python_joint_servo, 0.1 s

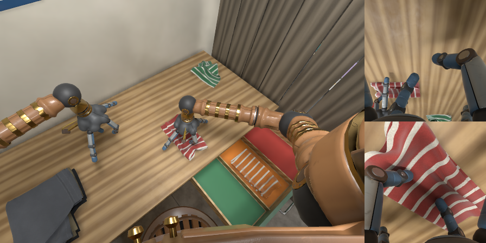R joints 53 52 -109 102 49 -83 36, 566 -164 840, 0 1 -100, 93 36 0, 71, tips 0 -45 179, 146 0 158, -1 46 179, -146 0 157. L joints 59 68 -102 112 67 -80 -57, 607 218 998, 5 -13 -99, 39 92 -10, 44, tips 0 32 179, 146 0 158, 0 -32 179, -146 0 158. Torso joints 508. Base. Head -15 57. Camera 104 -17 1739, 52 -14 -84, -26 -97 0
right.servo_j([0.932, 0.908, -1.894, 1.779, 0.853, -1.441, 0.631])
right.gripper.move(0.071)
right.move_thumb(0.000, -0.045, 0.179)
right.move_index(0.146, 0.000, 0.158)
right.move_middle(-0.001, 0.046, 0.179)
right.move_ring(-0.146, 0.000, 0.157)
left.servo_j([1.030, 1.189, -1.777, 1.961, 1.166, -1.401, -0.991])
left.gripper.move(0.044)
left.move_thumb(0.000, 0.032, 0.179)
left.move_index(0.146, 0.000, 0.158)
left.move_middle(0.000, -0.032, 0.179)
left.move_ring(-0.146, 0.000, 0.158)
torso.move(0.508)
base.move(0.000, 0.000, 0.000)
head.move(-0.261, 0.995)

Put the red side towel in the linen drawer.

right.servo_j([0.977, 0.911, -1.923, 1.799, 0.847, -1.438, 0.619])
right.gripper.move(0.073)
right.move_thumb(0.000, -0.047, 0.180)
right.move_index(0.146, 0.000, 0.157)
right.move_middle(-0.002, 0.045, 0.180)
left.servo_j([1.029, 1.189, -1.776, 1.961, 1.166, -1.401, -0.991])
left.move_index(0.146, 0.000, 0.157)
left.move_middle(0.000, -0.031, 0.179)
